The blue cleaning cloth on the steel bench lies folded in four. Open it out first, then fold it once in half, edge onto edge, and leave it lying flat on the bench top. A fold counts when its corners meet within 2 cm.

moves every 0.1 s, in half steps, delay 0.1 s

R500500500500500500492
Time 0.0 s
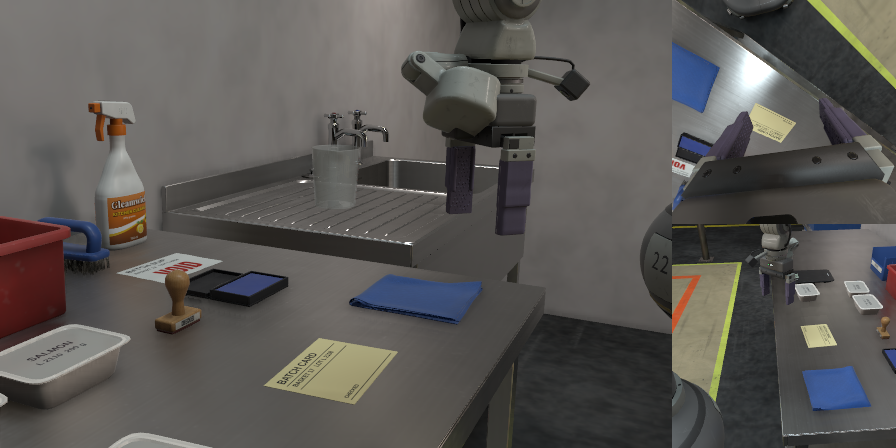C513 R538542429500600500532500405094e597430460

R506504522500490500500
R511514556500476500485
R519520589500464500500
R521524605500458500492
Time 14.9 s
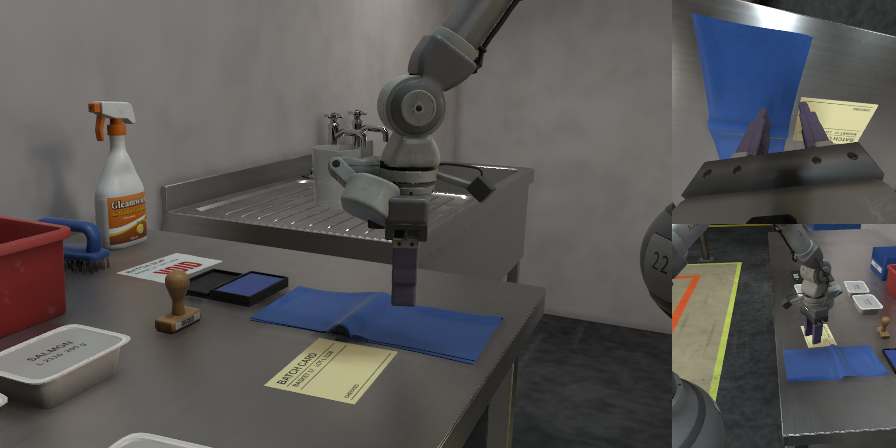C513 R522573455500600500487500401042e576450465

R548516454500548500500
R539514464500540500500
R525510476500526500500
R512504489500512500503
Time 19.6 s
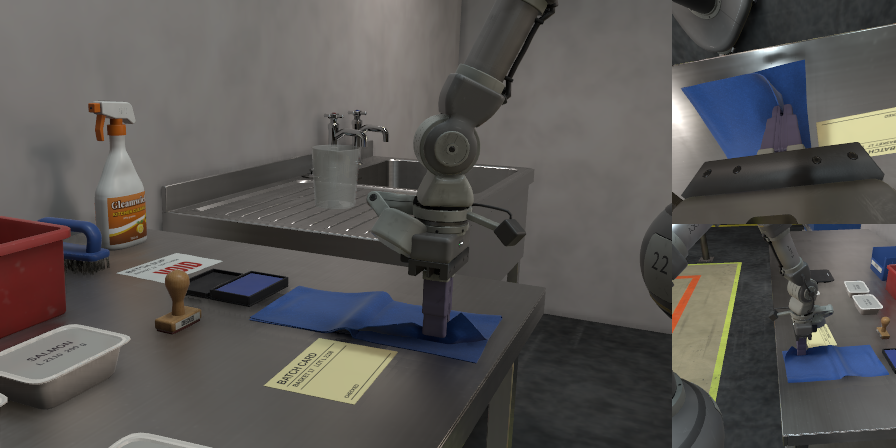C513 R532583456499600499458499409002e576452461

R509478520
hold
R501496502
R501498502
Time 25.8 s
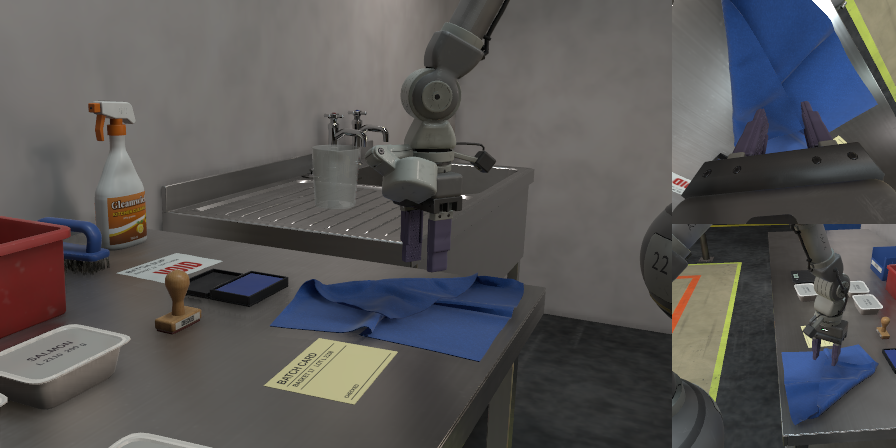C513 R530571485500600500554500416047e577441490

R459514461501462502500
R472510475501476502500
R487504489498488501503
R496500498498496501500
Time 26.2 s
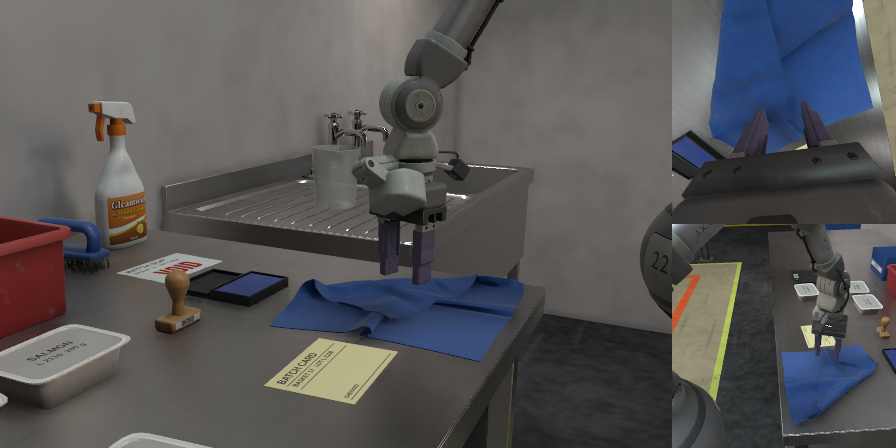C513 R523573479500600501570500428047e573447488

hold
hold
hold
hold
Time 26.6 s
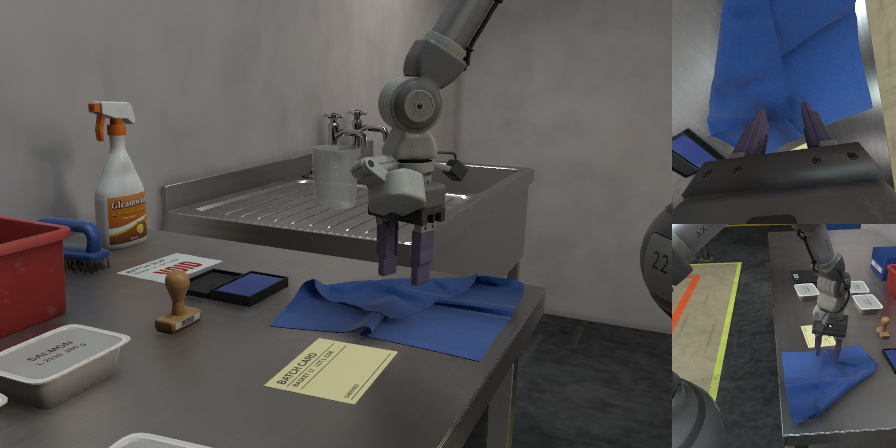C513 R523573479500600500570500429047e573447489

hold
hold
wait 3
R511524507499500498489
R520548514499500498484
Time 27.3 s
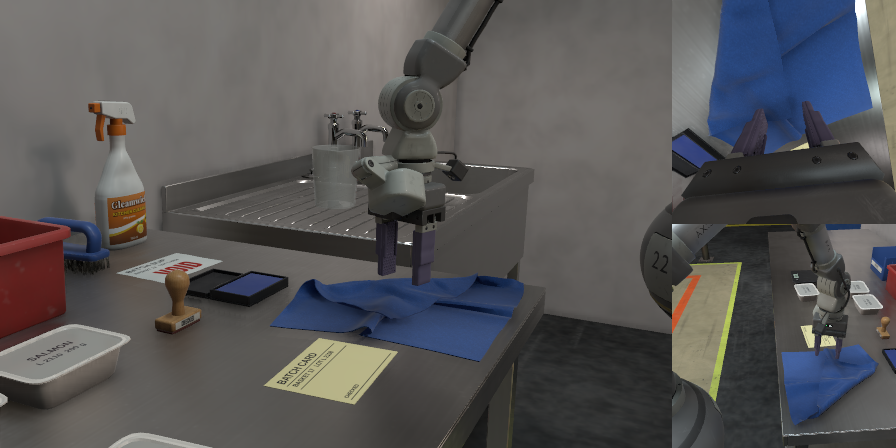C513 R523573479500600500570500429050e573447489

R524564518498498497500
R521560516
R512548509
R507534505
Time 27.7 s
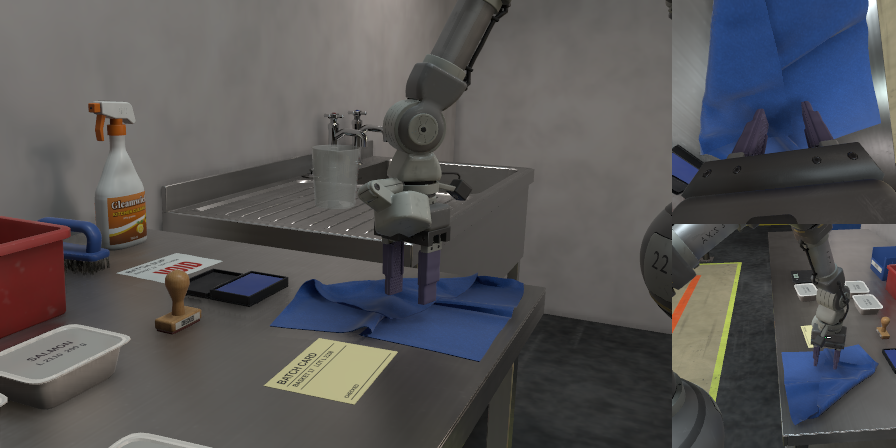C513 R526582481502600499571498430038e570452490

R503520501
hold
hold
hold
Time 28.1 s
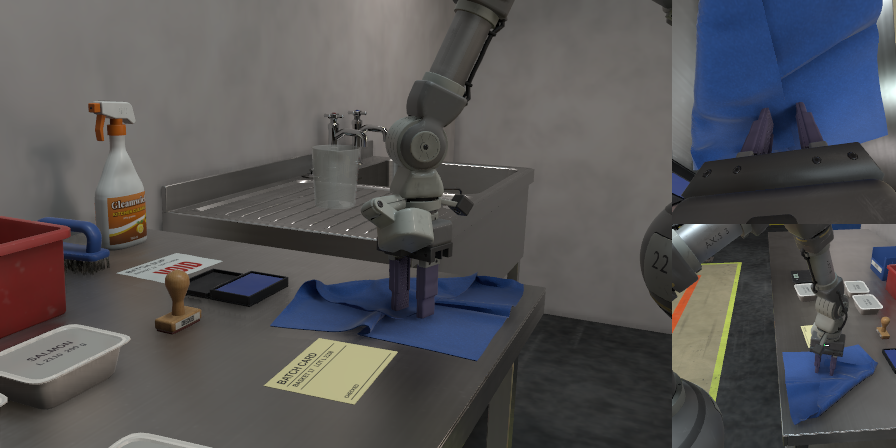C513 R527586482501600499571498430034e568455490

hold
R493502495
R487502489
R480502486
R480502486500500500493
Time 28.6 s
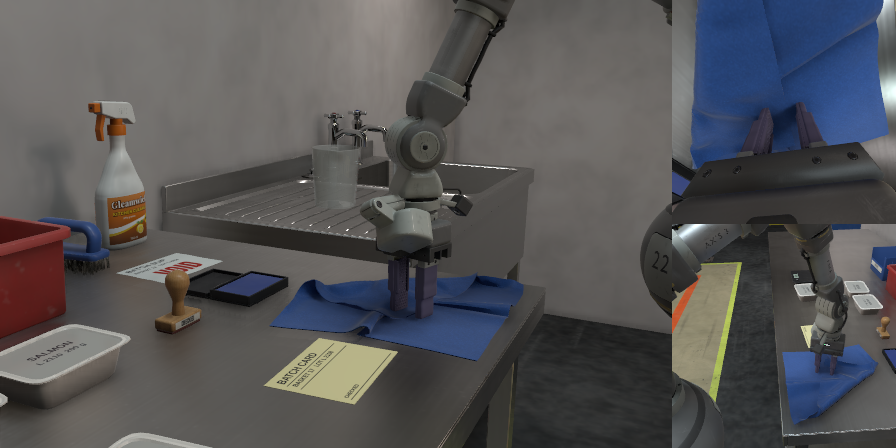C513 R526586481501600499571498430034e568455490

R483502491
R489502497500500500486
R492502502
R494502506499500498479
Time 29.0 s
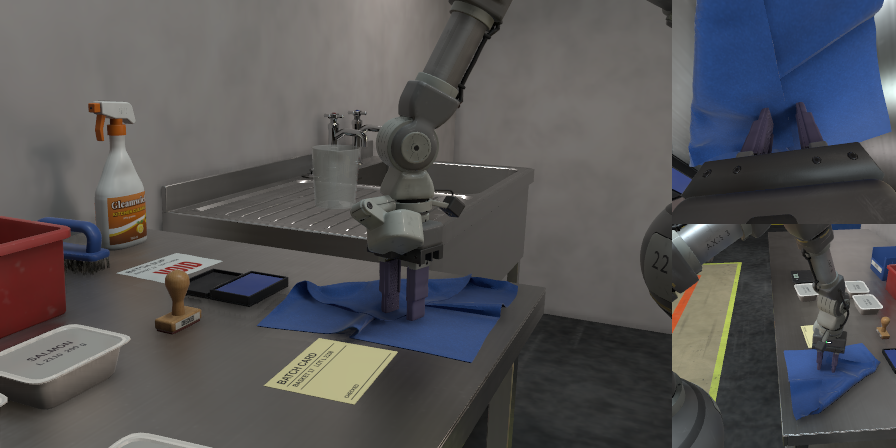C513 R523586480501600499571499430034e567456489

R492502507
R492502507500500500493
R492502507500500500493
R495502507500500500505
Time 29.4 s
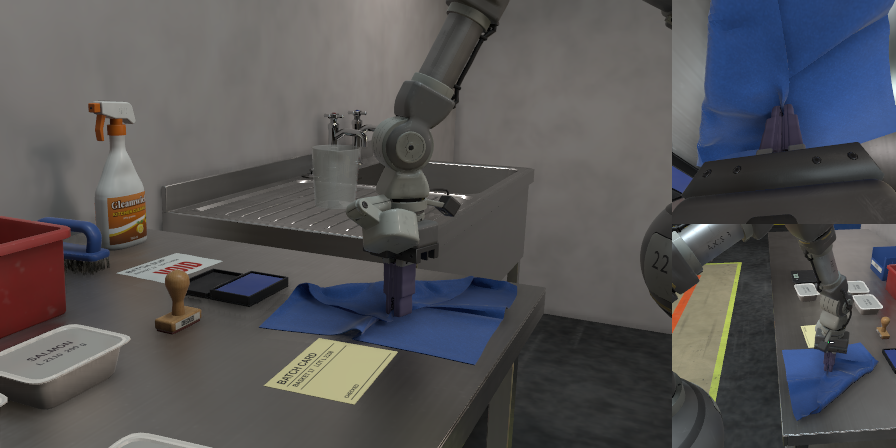C513 R522586481501600499571498430003e567457490

R497502506
hold
hold
R500502500500500500495
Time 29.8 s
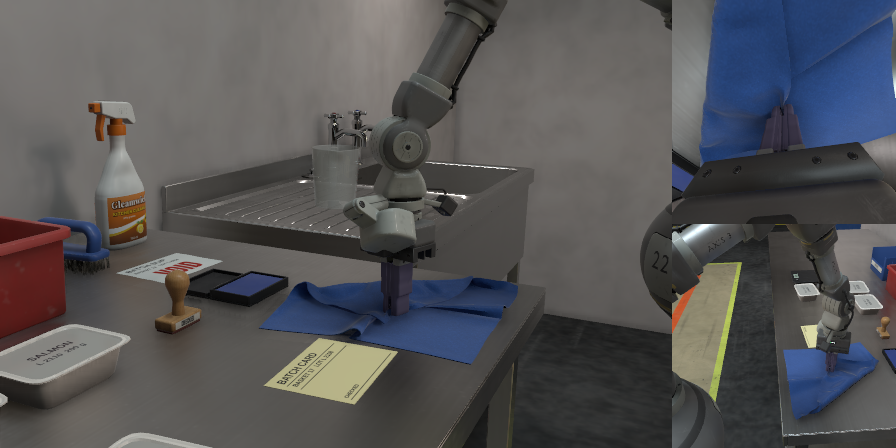C513 R521586481501600499571498430006e567458491

hold
hold
hold
hold
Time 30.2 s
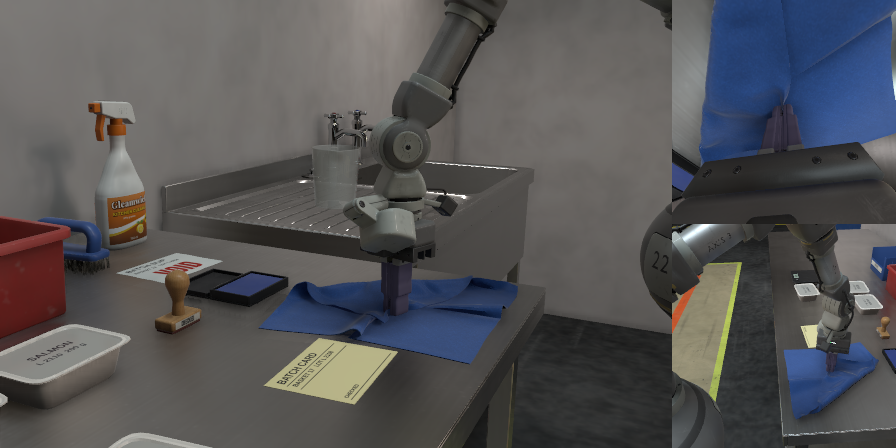C513 R521586482501600499571498430002e567458491

hold
R496486514501508502500
R493470527503516501500
R491456537503522501500
R494452538503524501500
R495464528501520502500
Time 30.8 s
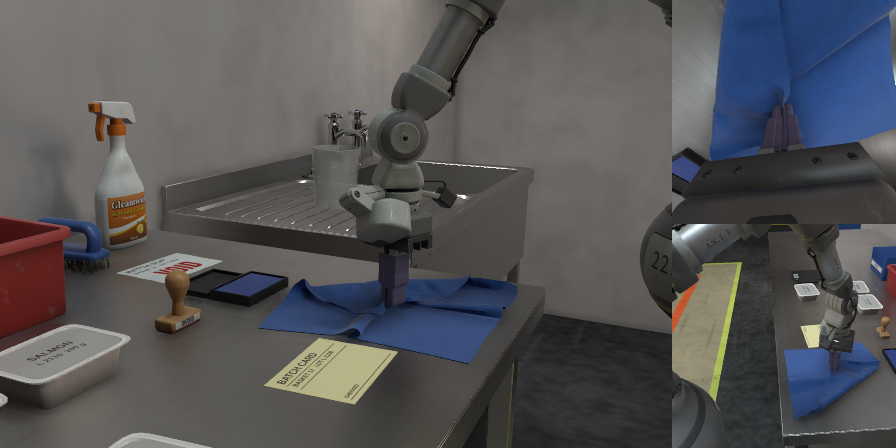C513 R520583485500600500566499425002e568455492

R497478518
R500490507500506500500
R499496503
hold
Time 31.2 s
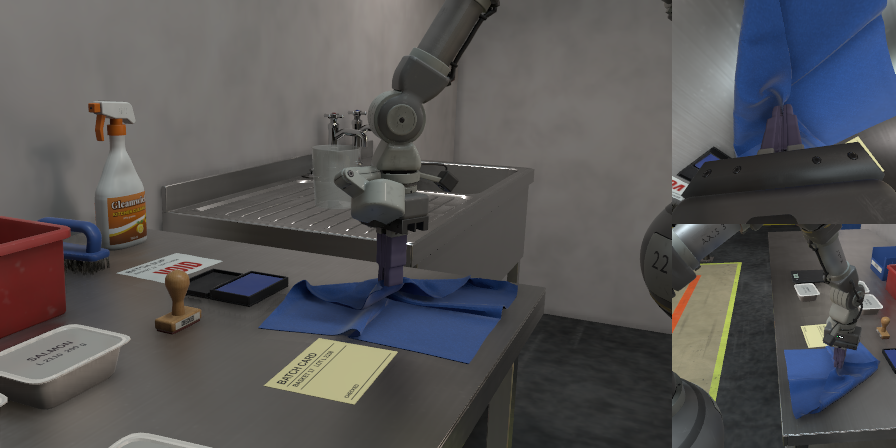C513 R519578489500600500559500419002e570452493

hold
R500476523500514500500
R496454546500530500500
R494438566500542500500
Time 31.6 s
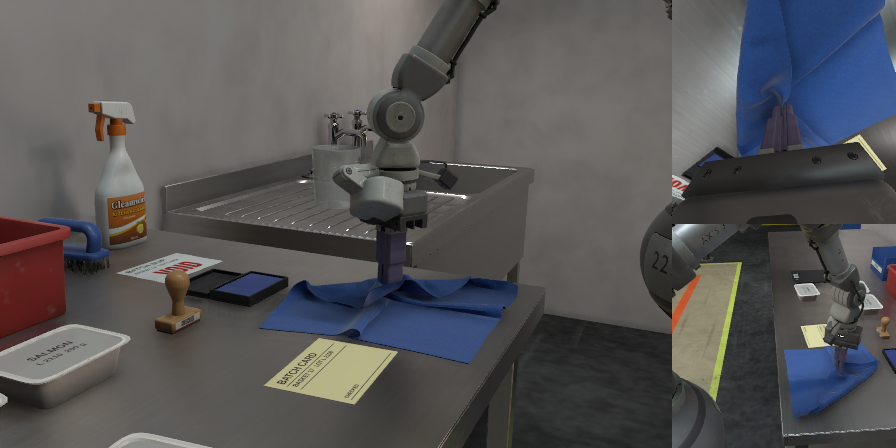C513 R519576490500600500556500417002e570451493

R491442569500546500500
R491454569500546500500
R490466568500544500500
R493480568500544500500
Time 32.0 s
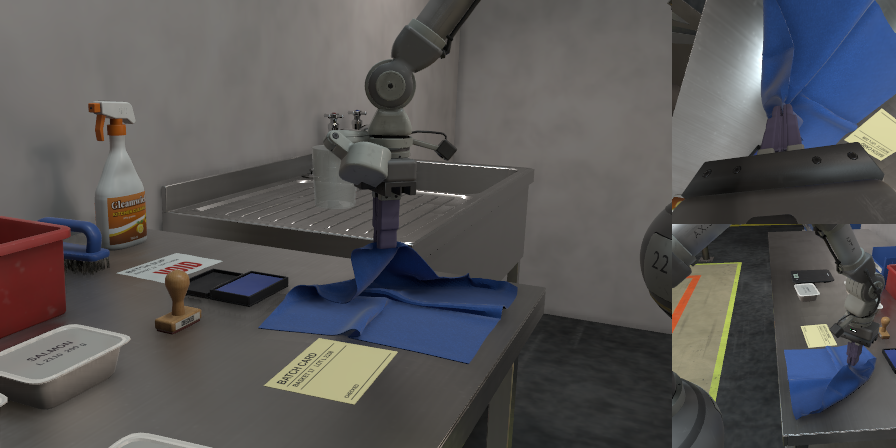C513 R518567502500600500532500405002e574446497

R491492569500544500500
R491508569500546500500
R491522569502546499500
R491536569500546500500
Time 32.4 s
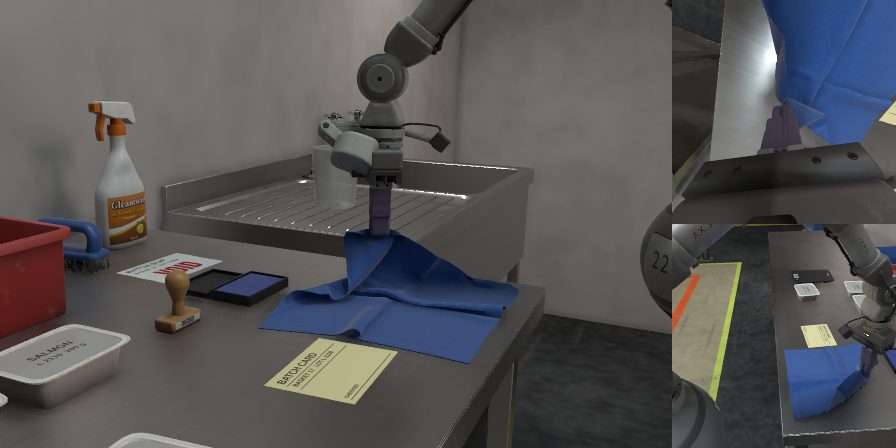C513 R516566513500600500506500400002e574446502

R490546568500544500500
R492556567501544502500
R493560564501542502500
R493556552501536502500
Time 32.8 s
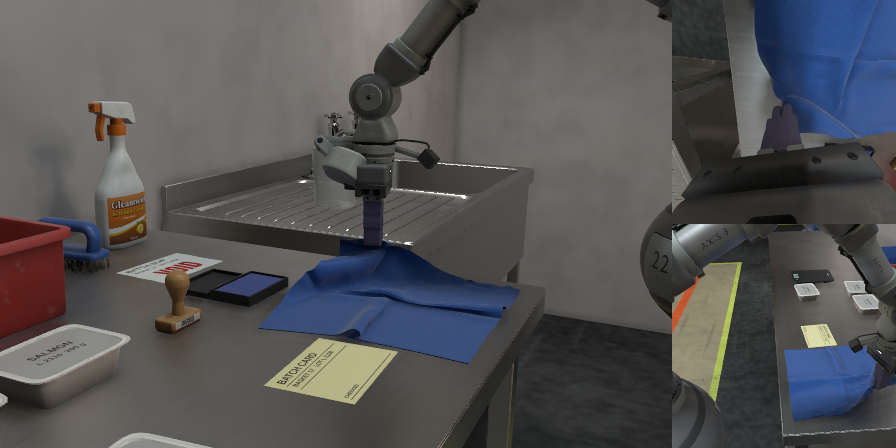C513 R514574525500600500480500402002e570453506

R496546541501528502500
R497528527501518502500
hold
hold
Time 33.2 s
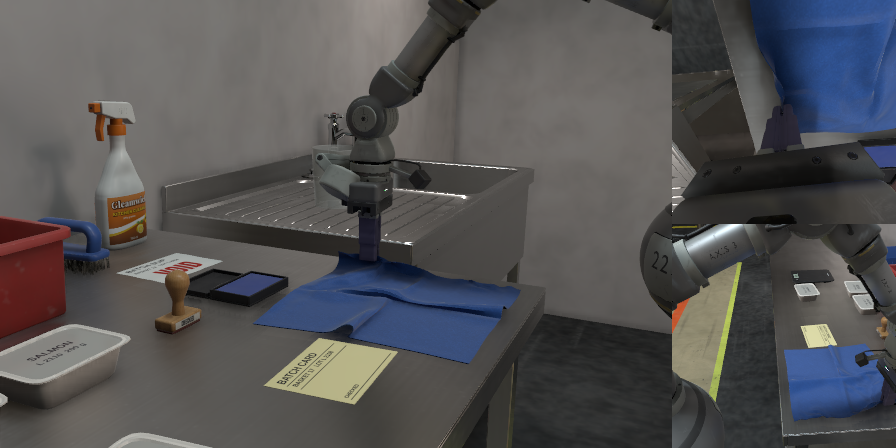C513 R514582532500600500465500406002e567461510

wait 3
R501502502
R502508511500506500500
R502514520500512500500
R502520524500512500500
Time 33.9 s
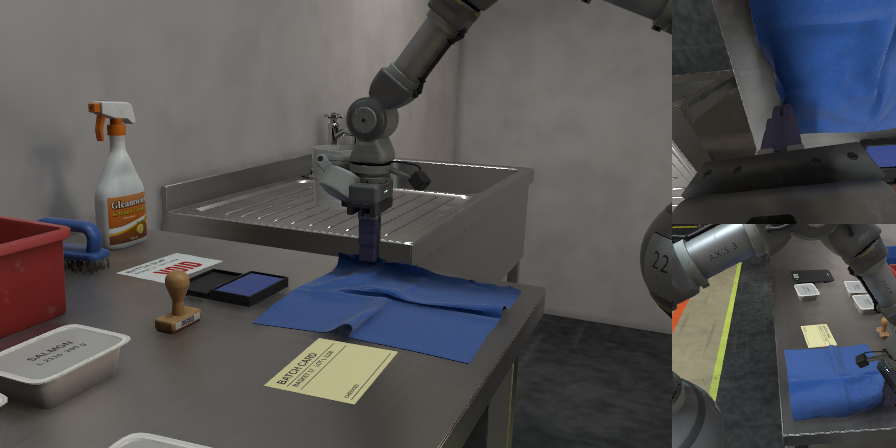C513 R514582532500600500464500407002e567462510

R504520523500510500500
R503514517
R502508508
hold
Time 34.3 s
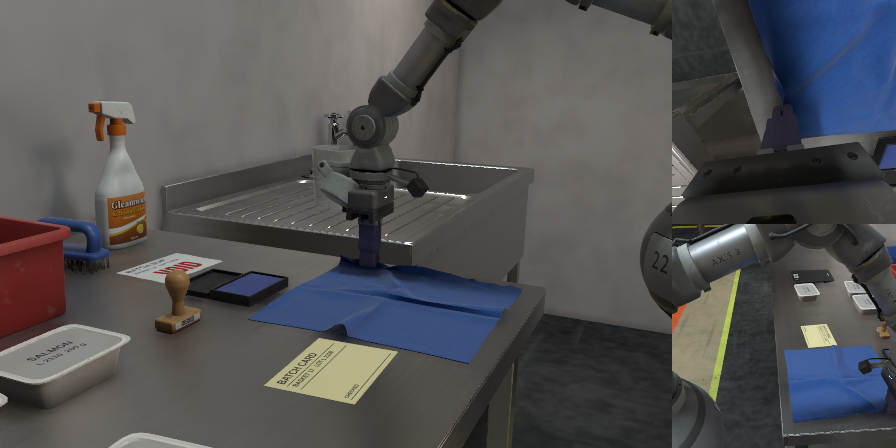C513 R514585536500600500459500409002e566465512

hold
hold
R500498500500500500524
hold
hold
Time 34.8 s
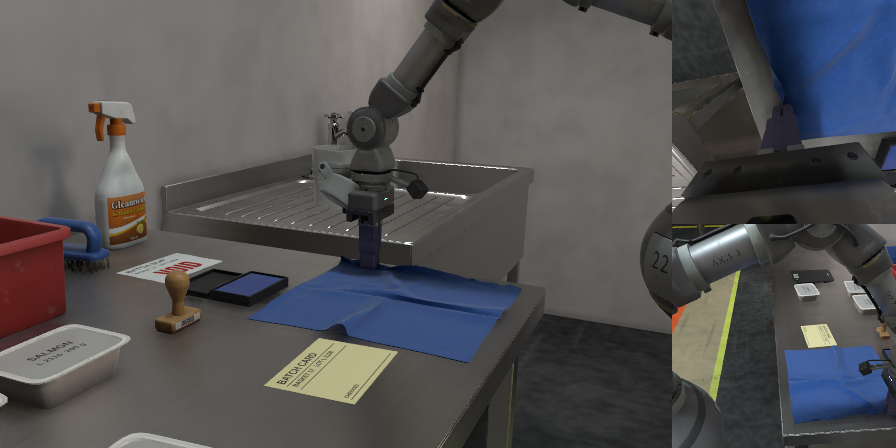C513 R514586536500600500458500409002e566465513

hold
hold
hold
R503484498
R510458497
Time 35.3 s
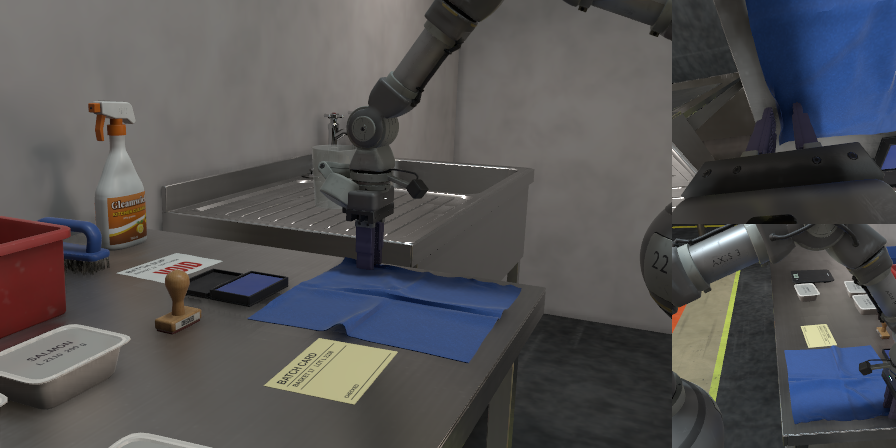C513 R514586536500600500458500409026e566465513

R526436490500500500503
R552428477
R577436465499500498506
R601446456
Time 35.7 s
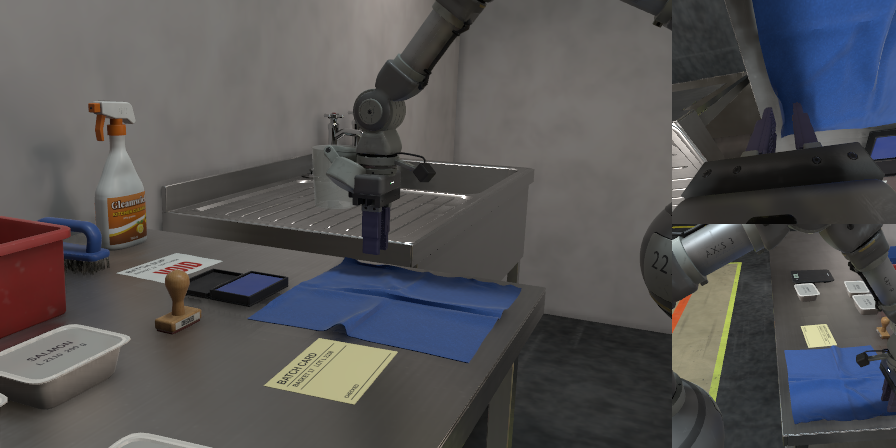C513 R518577535499600500458500409026e570456511

R616460449499500498505
R623474445
R627488443499500498504
R627504443
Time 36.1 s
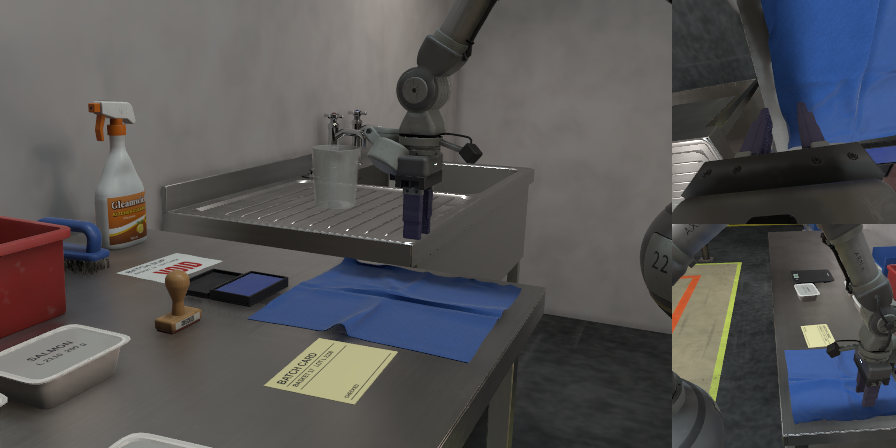C513 R535570527499600500458500409036e579441507

R627518443501500497503
R625530444
R605528454
R570520469
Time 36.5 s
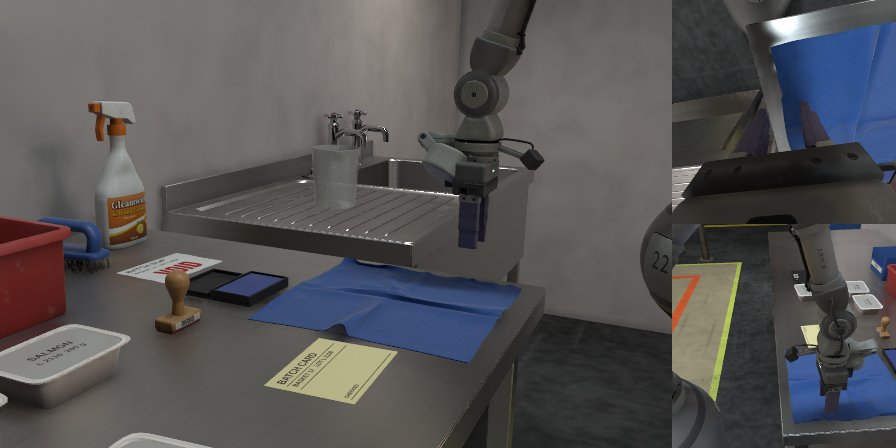C513 R556572518499600500458500409043e585434505

R533510486
hold
hold
hold
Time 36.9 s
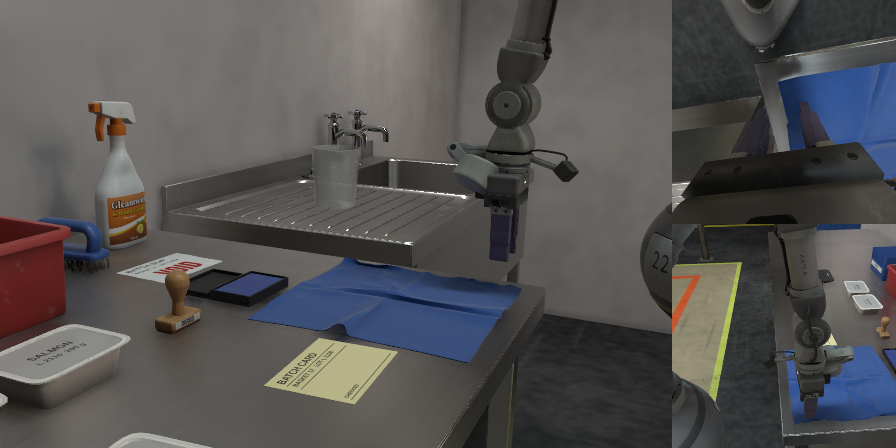C513 R565575514500600501458500409043e585434505

R496524498498502501492
R493548495497504502490
R490562494495504503500
R491554496
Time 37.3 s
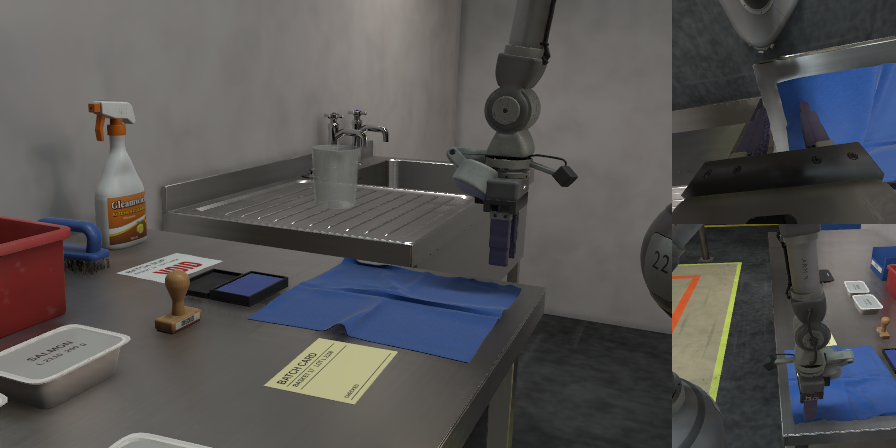C513 R565578514500600500458500409043e583437507

R495540496
R499530498498500501493
R498518497
R497508495500500500493
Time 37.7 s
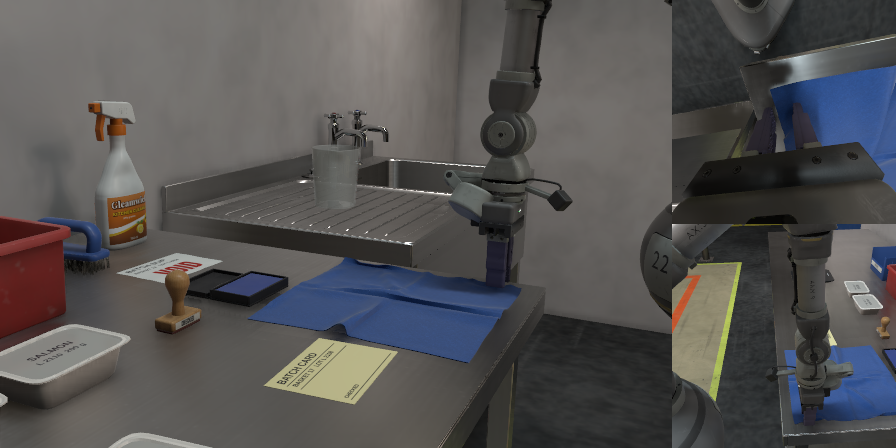C513 R564586513499600498457498410026e578444511

R496502493
R497502490500500500492
R497502490
R497502490500500500496
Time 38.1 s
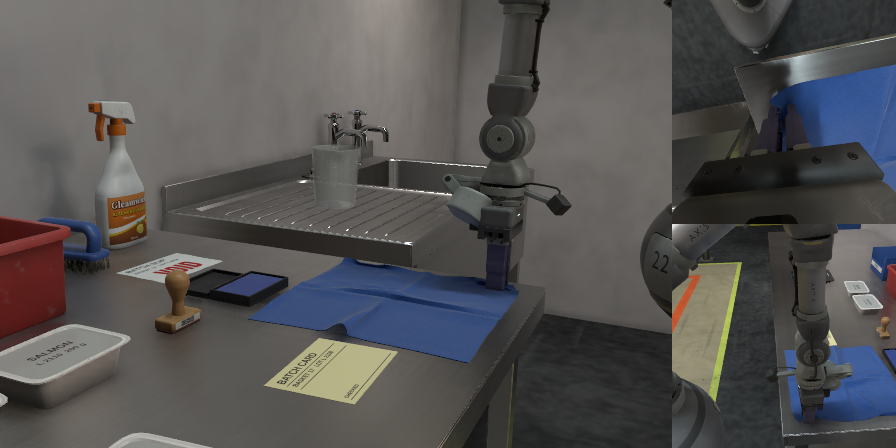C513 R563587512499600498457498410011e577445511

R496502489
R495502491
R496502493
hold
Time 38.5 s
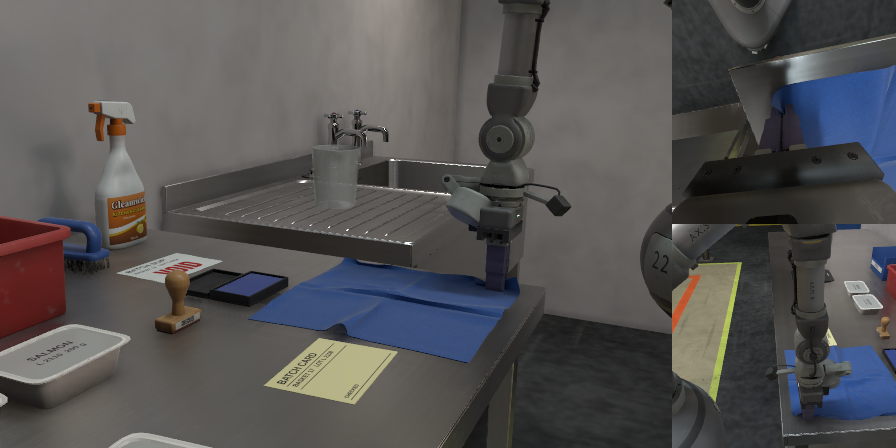C513 R562587511499600498457498410006e577445509

hold
hold
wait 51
R487474473502500499500
R475446448505500497500
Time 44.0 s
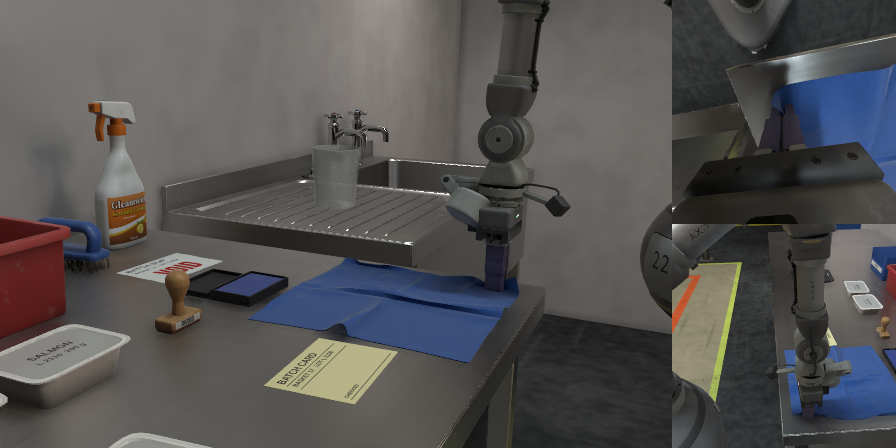C513 R562587510499600498456498410006e577445509

R463424424505500497495
R460418415
R459424413
R456430408
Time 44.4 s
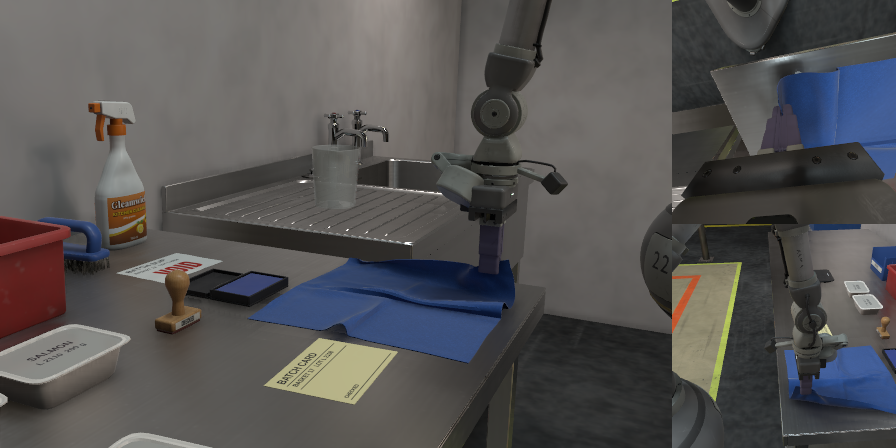C513 R556575498500600500456500410002e581437493

R453444402
R450460397
R447484396
R446506395
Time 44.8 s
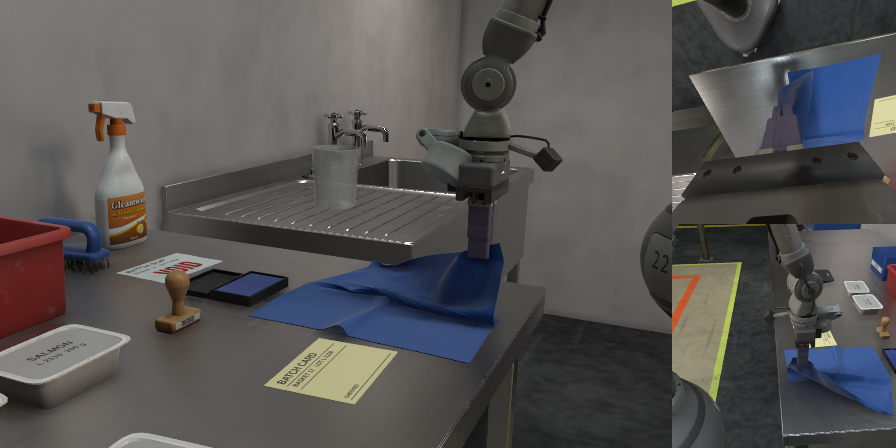C513 R548566482500600500456500410002e587432478

R449528395
R451546399
R455562406
R458568416
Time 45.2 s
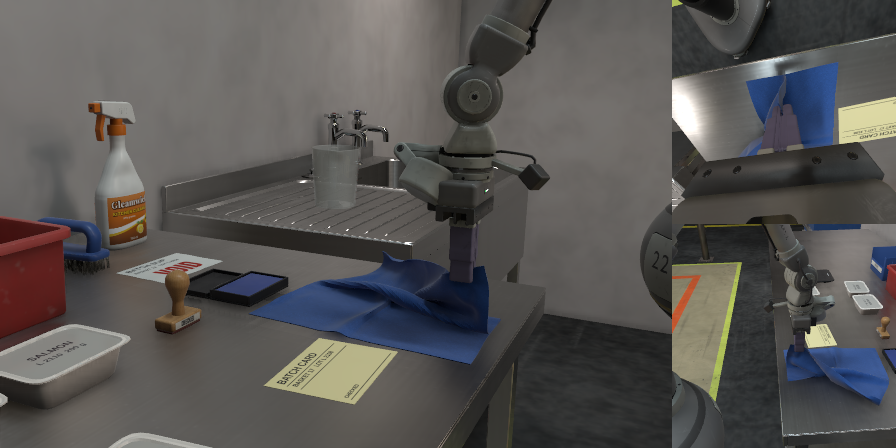C513 R540571464501600501456501410002e584438466

R470552439
R483530466
R495512487
hold
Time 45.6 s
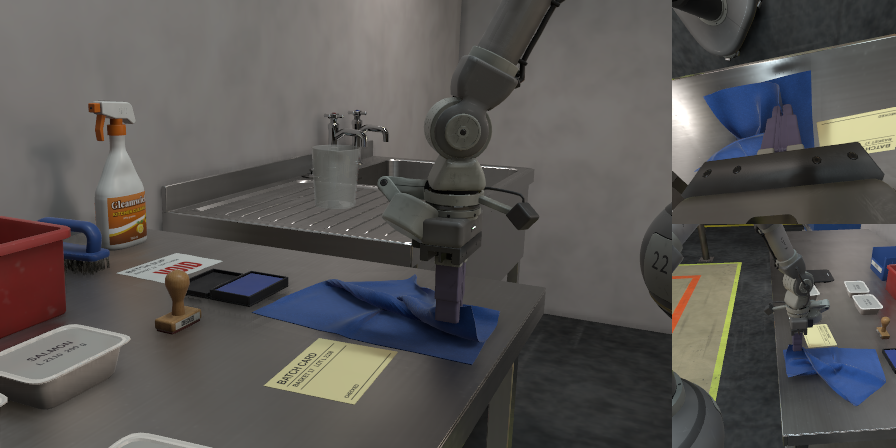C513 R535579454501600500456501410002e580448458

hold
hold
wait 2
R494512485
R490526471
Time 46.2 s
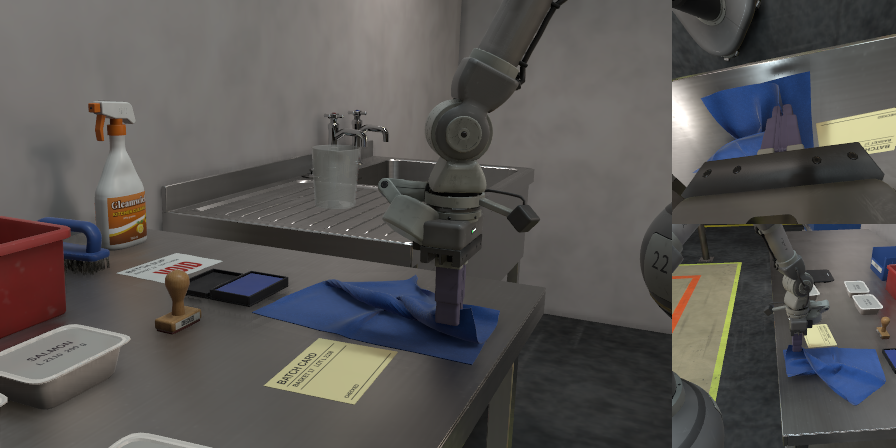C513 R535579454500600500456500410002e579449458

R488536463
R490534467
R493522479
R497512490
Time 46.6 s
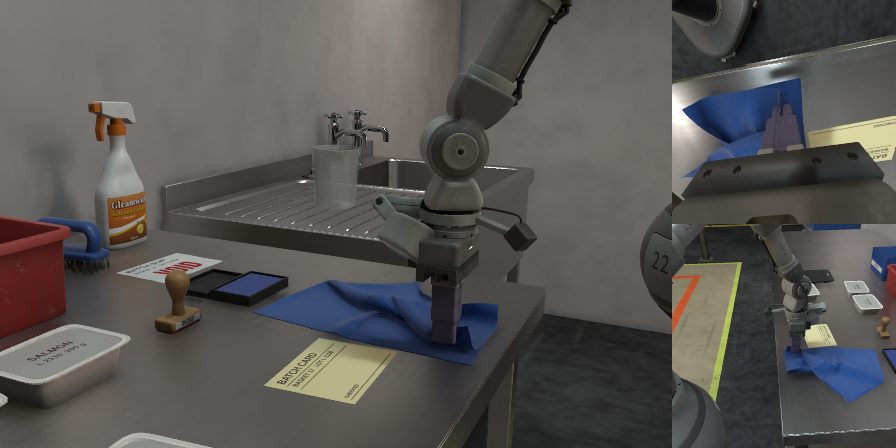C513 R533584449501600500457501410002e578454454

hold
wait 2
R501500502500500500524
hold
hold
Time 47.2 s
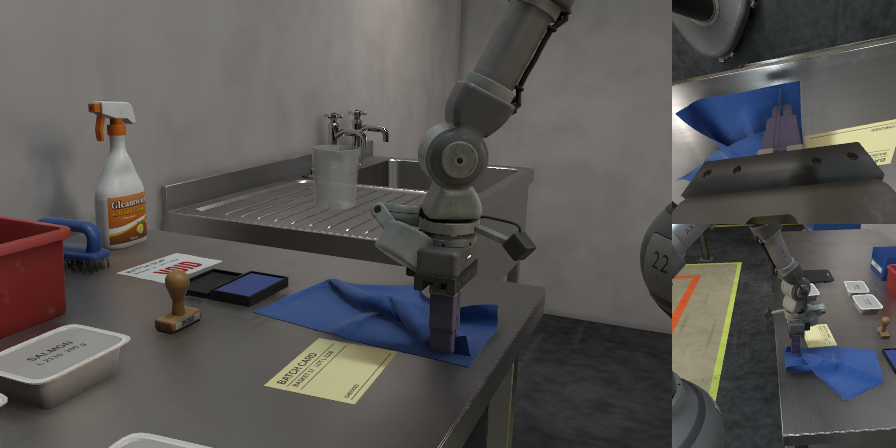C513 R533586448500600500456500410002e577455453

R500500500
hold
hold
R501486502
R501462506
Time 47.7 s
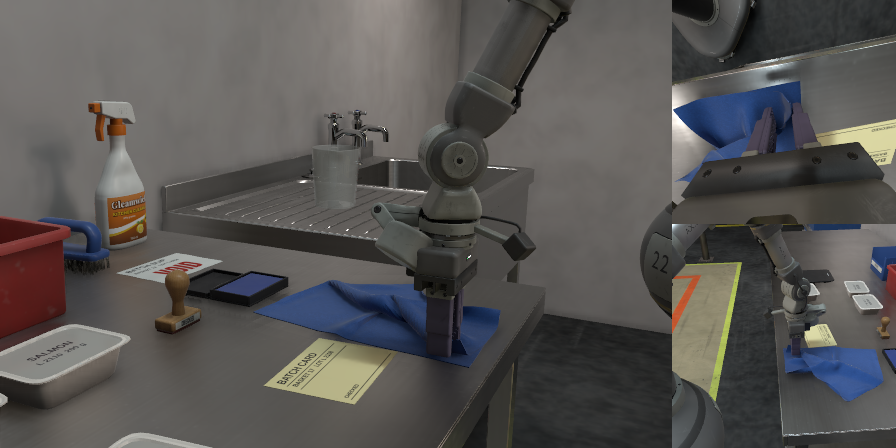C513 R533586448500600500456500410026e577455453

R499444519500506500503
R497440534500516500500
R497452555500528500506
R495464572500538500500
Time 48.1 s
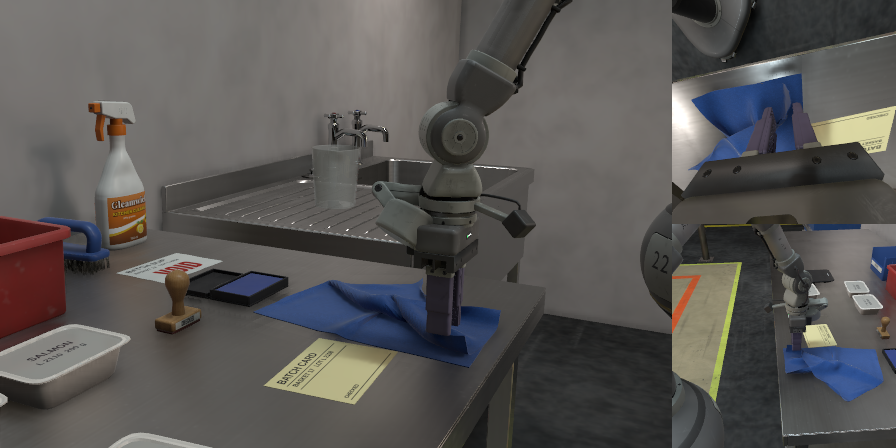C513 R533578450500600500454500411026e580450455

R495474584500542500509
R494478589500544500500
R493482592500544500500
R494486589500544500500
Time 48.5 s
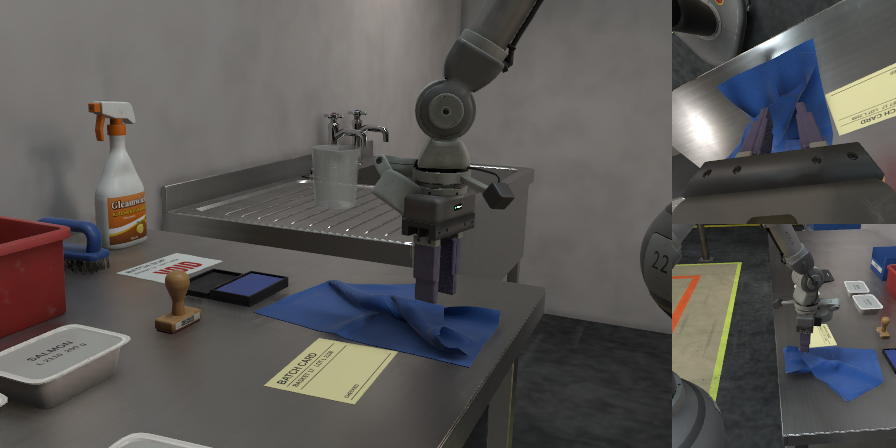C513 R532573463500600500435500424035e580445461

R492488590500544500506
R495490591502544499500
R495494591502544499503
R495496591502544499500
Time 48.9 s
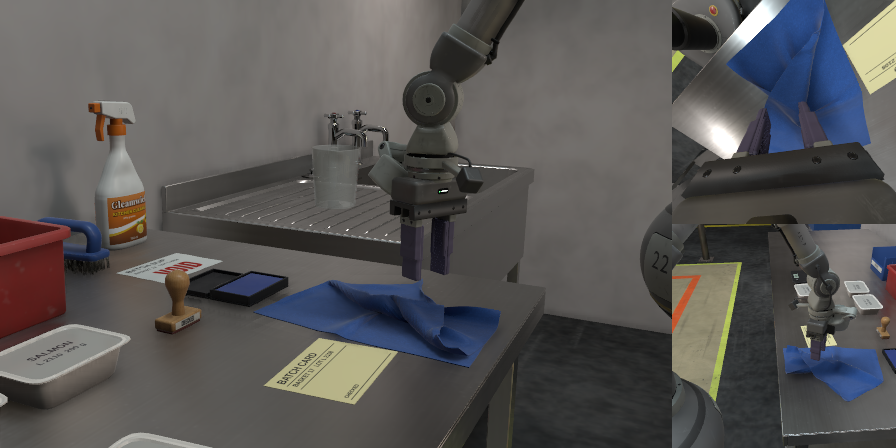C513 R530571478500600500417500444041e579444468

R495500591500544500503
R492502590500544500500
R492504590500544500503
R492506590500544500500
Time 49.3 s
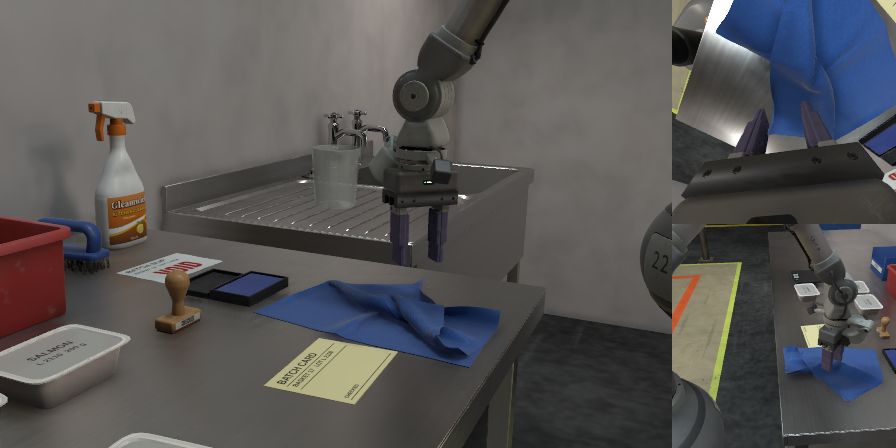C513 R529571494500600500406500467047e576445475

R495506576500536500500
R498504549500524500500
R501500525
R500500507
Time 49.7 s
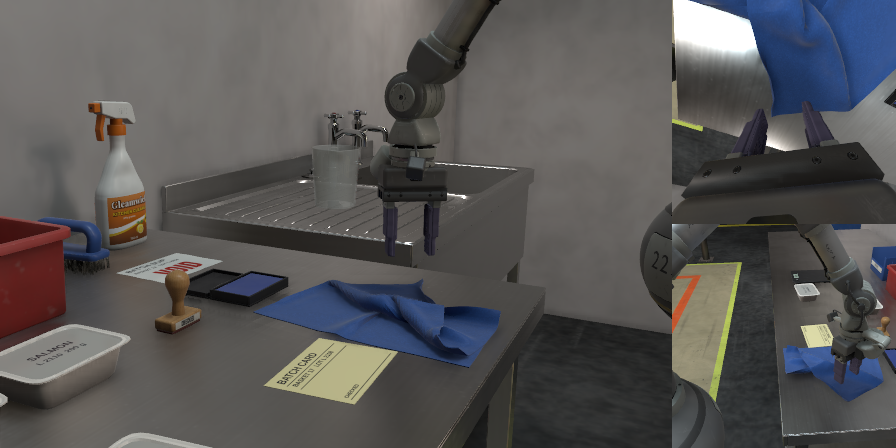C513 R528572507500600499401500488050e574447481

hold
hold
hold
hold
R507520492501504502493
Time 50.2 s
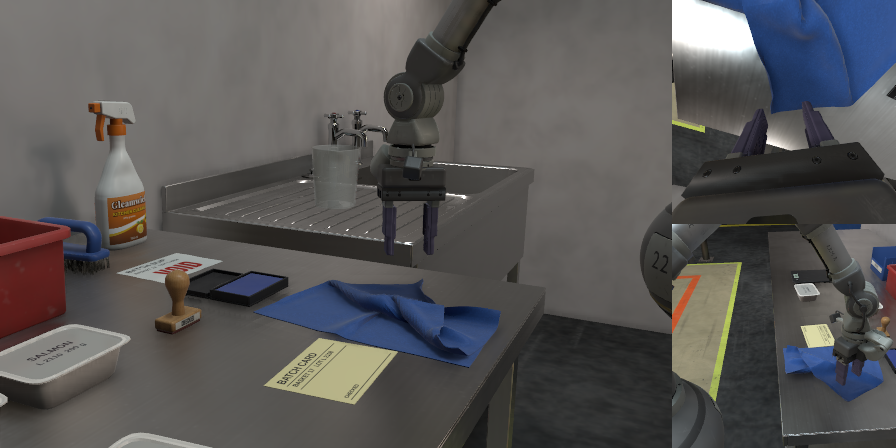C513 R528572508500600500400500490050e573447481

R512542484502508503485
R518558478500512504500
R518558478500512504490
R513550483499510503500
